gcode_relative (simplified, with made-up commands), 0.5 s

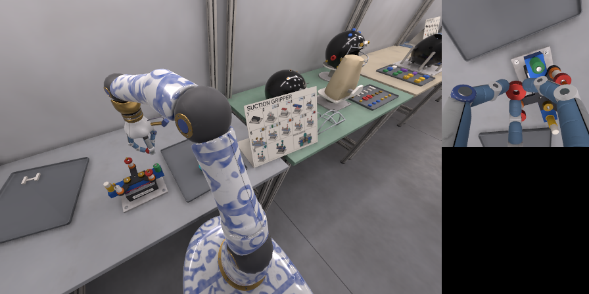R 524 137 185, 0 0 -100, -65 76 0, 23, tips 0 -18 145, 17 10 145, -17 10 146. Base. Head -30 47. Camera 9 111 656, 59 -34 -73, -50 -87 0

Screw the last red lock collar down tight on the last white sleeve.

G91 G1 X-23.9 Y48.6 Z2.2 A-0.1 B0.1 C26.5 S8.0
M100 (index) -0.7 0.9 0.1
M100 (middle) 0.8 1.1 0.1
